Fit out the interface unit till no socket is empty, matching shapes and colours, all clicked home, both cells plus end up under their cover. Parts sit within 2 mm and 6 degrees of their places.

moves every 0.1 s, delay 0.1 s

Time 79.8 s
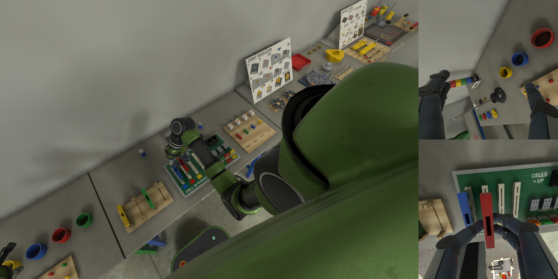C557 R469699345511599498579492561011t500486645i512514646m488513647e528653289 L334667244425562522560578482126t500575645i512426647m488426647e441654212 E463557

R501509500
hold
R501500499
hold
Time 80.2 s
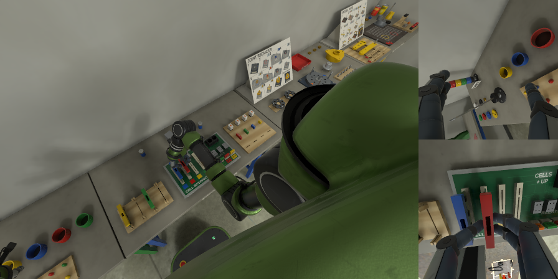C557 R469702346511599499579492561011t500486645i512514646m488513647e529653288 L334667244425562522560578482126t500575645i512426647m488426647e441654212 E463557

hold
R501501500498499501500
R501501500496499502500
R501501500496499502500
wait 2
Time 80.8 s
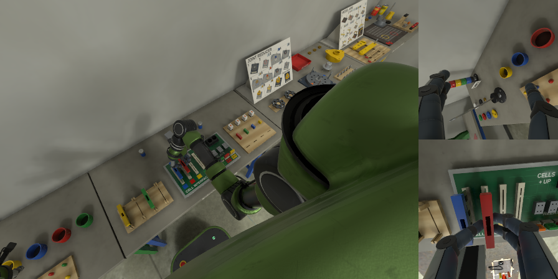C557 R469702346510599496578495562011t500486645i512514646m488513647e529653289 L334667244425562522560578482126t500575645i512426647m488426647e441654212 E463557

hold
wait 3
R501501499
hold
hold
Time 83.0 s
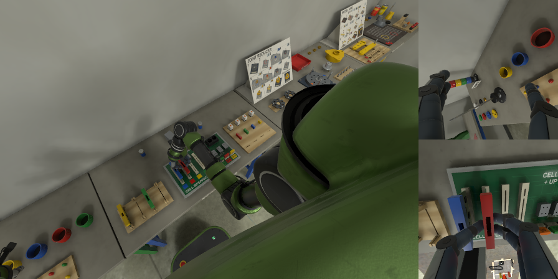C557 R469706346509599496578495562010t500487645i512514646m488513647e528653290 L334667244425562522560578482126t500575645i512426647m488426647e440654212 E463557

R501503499t500527485i500478490
R501498499
R501497499
hold
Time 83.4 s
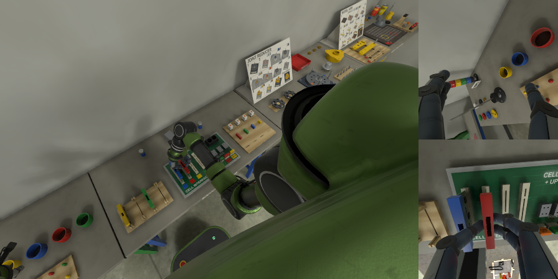C557 R469706346510599496578495562010t500487644i512514646m488513647e528653290 L334668244425562522560578482126t500575645i512426647m488426647e440654212 E463557

R501498499
hold
hold
hold
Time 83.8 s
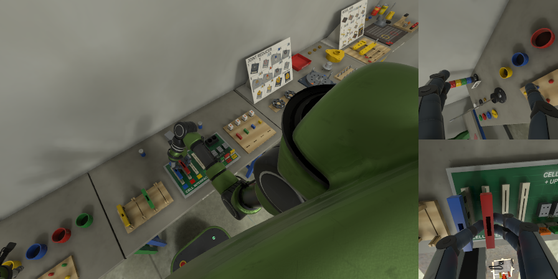C557 R469706345510599495578495562010t500487644i512514646m488513647e529653289 L334667244425562522560578482126t500575645i512426647m488426647e441654212 E463557

Rt500514494i500488496m500487495
Rt500499500i500499500m500499500
Rt500499500i500501500m500501500
Rt500498500i500503500m500503500
Rt500498499i500504499m500504499
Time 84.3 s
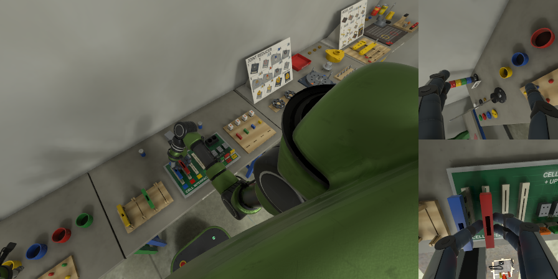C557 R469706345510599495578495562014t500484645i512515647m488515647e529653289 L334667244425562522560578482126t500575645i512426647m488426647e441654212 E463557

R501498500t500494500i500507500m500508500
R501488500t500494500i500505500m500506500
R498477498
R486472489
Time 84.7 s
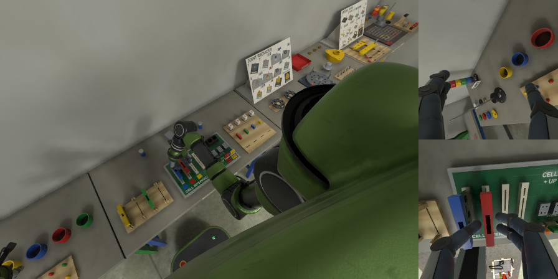C557 R469704346509599495578496562026t500479645i512521647m488522647e529653289 L334667244425562522560578482126t500575645i512426647m488426647e441654212 E463557

R473475477
R459484466
R451492459
R447499456
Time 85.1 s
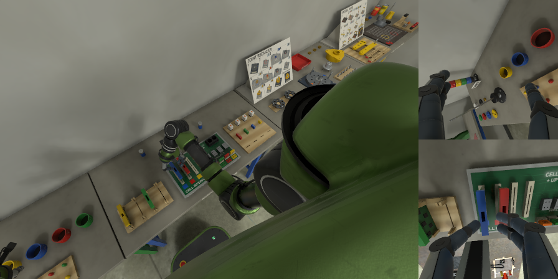C557 R460697339510599496578495562028t500478645i512522647m488522647e527652289 L334667244425562522560578482126t500575645i512426647m488426647e441654212 E463557

R446502456t500499500
R445504456
R445504455500501502500
R446504455
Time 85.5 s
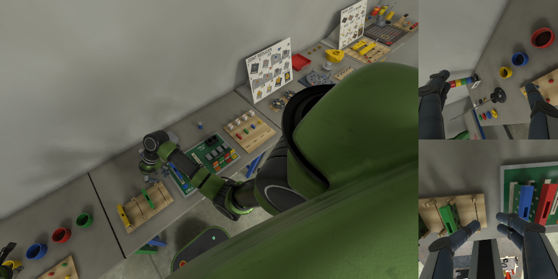C557 R443697325510599496578495562028t500477645i512522647m488522647e522652288 L334667244425562522560578482126t500575645i512426647m488426647e441654212 E463557

R446503455
R446503455
R446503456499500502500
R446504456
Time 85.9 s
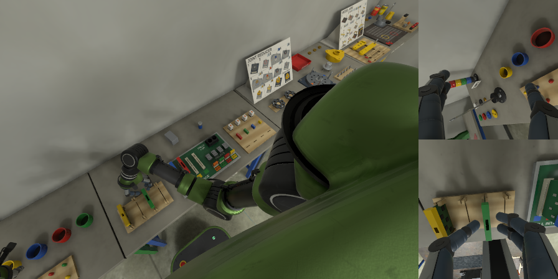C557 R425699311509599496579495561029t500477645i512522647m488522647e513650288 L334667244425562522560578482126t500575645i512426647m488426647e441654212 E463557

R447505457
R452510461
R460516467
R474522479
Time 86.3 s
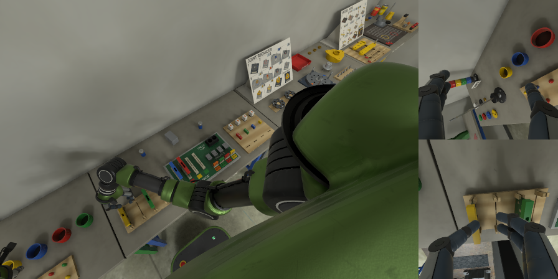C557 R408701297509599495579496562029t500477645i512522647m488522647e501645287 L334667244425562522560578482126t500575645i512426647m488426647e441654212 E463557

R488525489
R497520497
R501513500
hold
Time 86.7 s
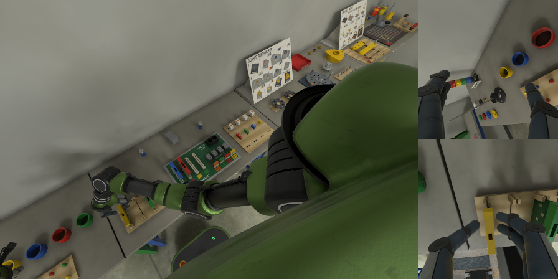C557 R403709293509600495579496561029t500477645i512522647m488522647e496643286 L334667244425562522560578482126t500575645i512426647m488426647e441654212 E463557

hold
hold
hold
Rt500503500i500496500m500495499
R501500500500501501500t500504500i500495500m500494499
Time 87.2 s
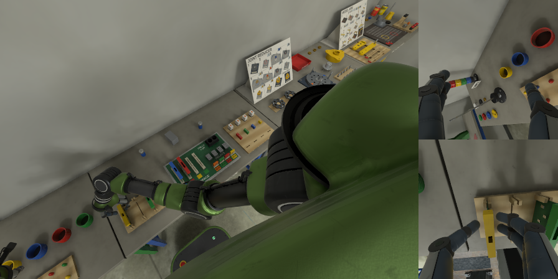C557 R402710294508600495579497561028t500477645i512522647m488522647e495643286 L334668244425562522560578482126t500575645i512426647m488426647e441654212 E463557

Ri500495500m500494500
Rt500504500i500495500m500495500
R502499500t500504500i500495500m500495500
Ri500495500m500495500
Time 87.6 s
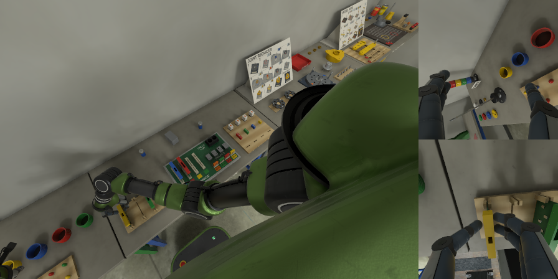C557 R402710294507600495579497561017t500482645i512516647m488516647e496643286 L334667244425562522560578482126t500575645i512426647m488426647e441654212 E463557

Rt500504501i500500499m500500499
R501499500t500499501i500499500m500499500
Rt500505498i500494498m500494498
R501497500t500512494i500488496m500488496
R501488500t500517492i500485494m500485494
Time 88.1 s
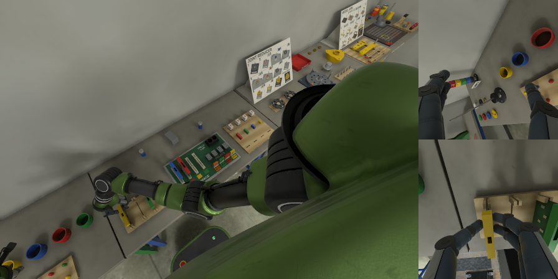C557 R403710294507600495579497561013t500485645i512514647m488514647e496643286 L334667244425562522560578482126t500575645i512426647m488426647e441654212 E463557

R499476500
R493462501500499502500i500485494m500485494
R491453503501499503500
R505454508500499502500
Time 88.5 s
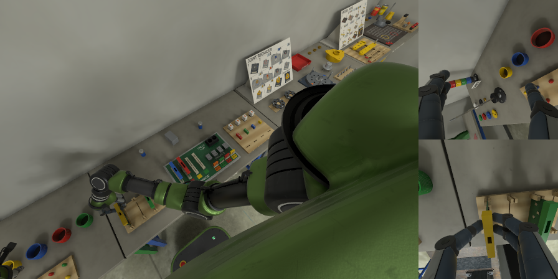C557 R401702294506600495579498561011t500486644i512513646m488513646e496643286 L334667244425562522560578482126t500575645i512426647m488426647e441654212 E463557

R526460516500499499500
R544470528500500497500
R551475539500500497500
R554481546
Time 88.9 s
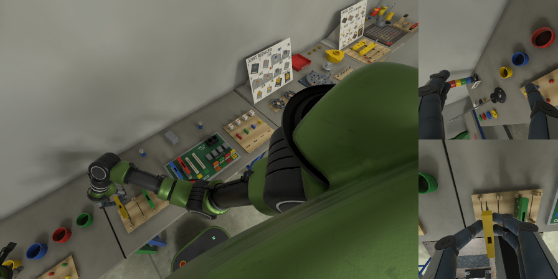C557 R409690300507600495579498562011t500486644i512513646m488513646e500645287 L334668244425562522560578482126t500575645i512426647m488426647e441654212 E463557

R555485548500500498500
R555489548500499498500
R555491548500499498500
R555492548
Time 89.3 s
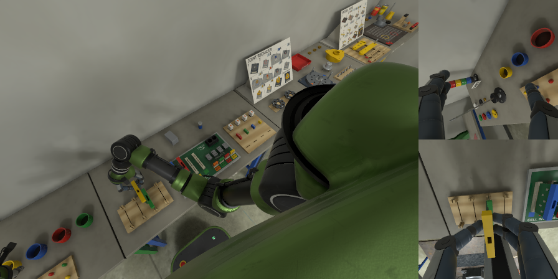C557 R425685315508600495579497562011t500486644i512513646m488513646e509648290 L334667244425562522560578482126t500575645i512426647m488426647e441654212 E463557

R556493549500499498500
R555493550
R556494550500500498500
R556495549500502498500
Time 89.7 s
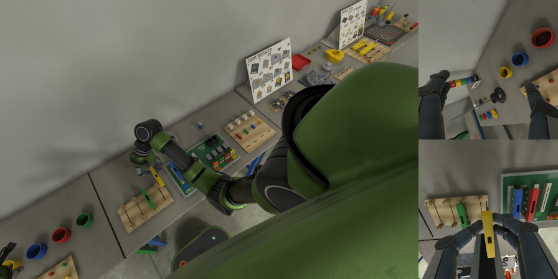C557 R443683330509599495578496563011t500486644i512513646m488513646e516650292 L334667244425562522560578482126t500575645i512426647m488426647e441654212 E463557

R556497549500503498500
R554499551501504499500
R550503552502505500500
R545518544501502500500
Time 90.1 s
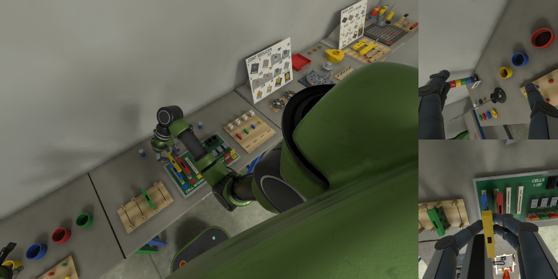C557 R460682346510599495580495560011t500486644i512513646m488513646e521650295 L334667244425562522560578482126t500575645i512426647m488426647e441654212 E463557

R539534532500499498500
R529545520499497498500
R519547513500496498500
R511540507
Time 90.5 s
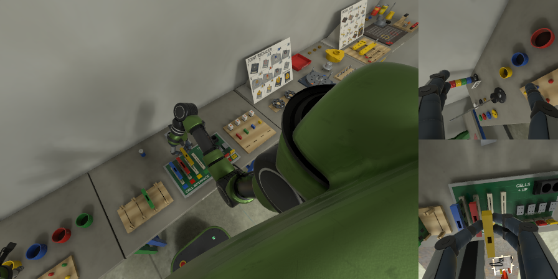C557 R472692357511599495580495560011t500486644i512513646m488513646e524650298 L334667244425562522560578482126t500575645i512426647m488426647e441654212 E463557

R506531504
R503518501
hold
hold
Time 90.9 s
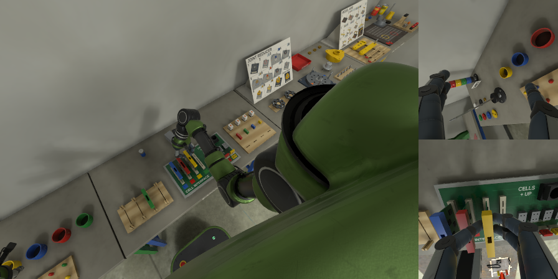C557 R474702359512599495579494562011t500486644i512513646m488513646e525650298 L334667244425562522560578482126t500575645i512426647m488426647e441654212 E463557

hold
hold
R502500499498500502500
R503501499497501502500
R503501500497501502500
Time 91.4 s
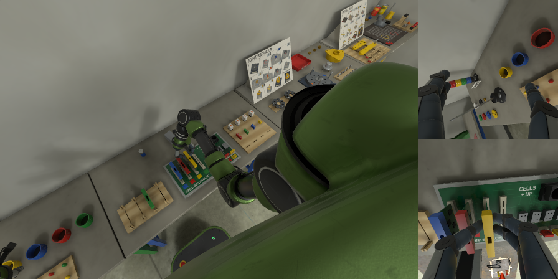C557 R474702359511599494579495562011t500486644i512513646m488513646e525650298 L334667244425562522560578482126t500575645i512426647m488426647e441654212 E463557

hold
hold
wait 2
R500502498
R500505498
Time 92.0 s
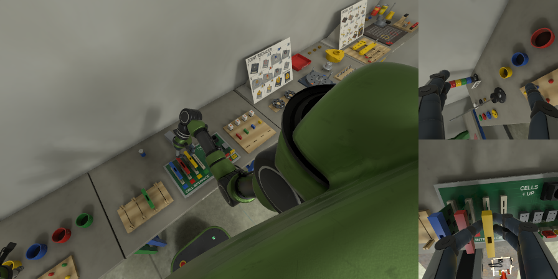C557 R474703359510599492579497561011t500486644i512513646m488513646e526650299 L334667244425562522560578482126t500575645i512426647m488426647e441654212 E463557

hold
R501503499
hold
hold
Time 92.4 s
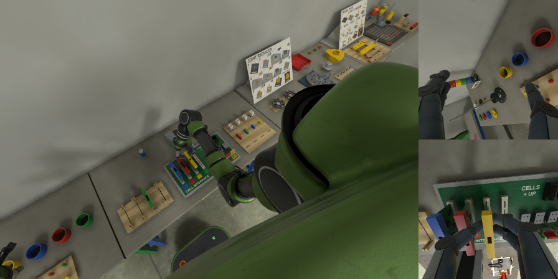C557 R474704359510599492579497561011t500486644i512513646m488513646e526650299 L334667244425562522560578482126t500575645i512426647m488426647e441654212 E463557

hold
R502505498t500523488i500480492m500480491
R502509497t500525486i500478490m500478489
R503513496t500525486m500477489
R504515494
R505513494
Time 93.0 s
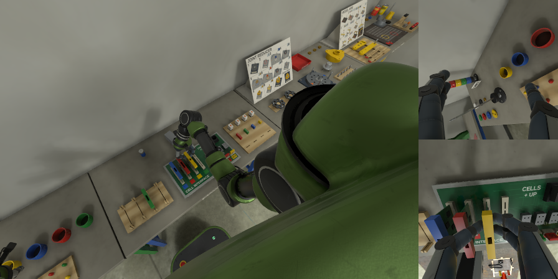C557 R474705359509599493579497561010t500486644i512513646m488513646e526650298 L334667244425562522560578482126t500575645i512426647m488426647e441654212 E463557

R505510494
R503503497
R500498500
R500497500
